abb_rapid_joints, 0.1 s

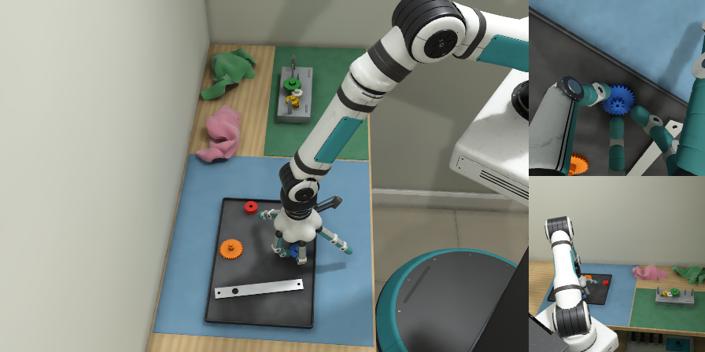R joints -52 56 96 0 27 -48, 392 427 25, 0 0 -100, -17 98 0, 34, tips 0 -25 147, 113 -37 129, 15 21 147, -14 20 146, -113 -36 129. Torso joints 808. Camera -72 1106 1307, 40 -49 -78, -80 -60 -3
MoveAbsJ [-52.0,56.1,96.3,0.3,27.3,-48.2], vmax, fine, tool0;
g_MoveTo 33.9;
Set_thumb [0.0,-25.2,146.7];
Set_index [113.1,-36.7,128.8];
Set_middle [14.8,20.7,146.8];
Set_ring [-14.2,19.7,146.3];
Set_little [-113.3,-36.3,128.7];
Set_torso [808.1];

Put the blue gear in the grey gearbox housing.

MoveAbsJ [-52.0,56.4,96.1,0.3,27.1,-48.2], vmax, fine, tool0;
Set_thumb [0.0,-24.5,146.0];
Set_index [113.2,-36.7,128.7];
Set_middle [14.9,20.8,146.7];
Set_ring [-14.1,19.4,146.3];
Set_little [-112.7,-36.4,129.0];
